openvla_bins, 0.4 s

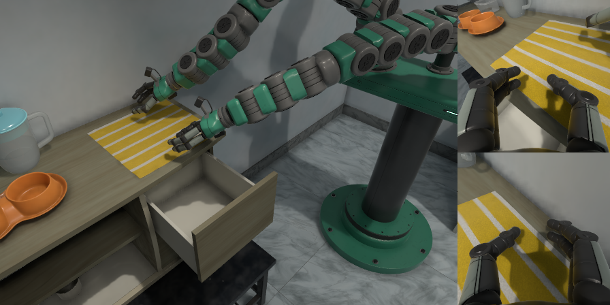R -302 -161 1092, -83 39 40, -4 -76 65, 42, tips 0 -30 146, 12 29 147, -12 29 147. L -144 -37 938, -87 37 33, 12 -49 86, 42, tips 0 30 145, 12 -29 147, -12 -29 146. Camera 1407, -2 -77 -64

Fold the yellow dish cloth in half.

113 146 117 127 141 139 86 128 128 128 128 128 128 128 128 128 125 133 129 128 128 128 86 128 128 128 128 128 128 128 128 128
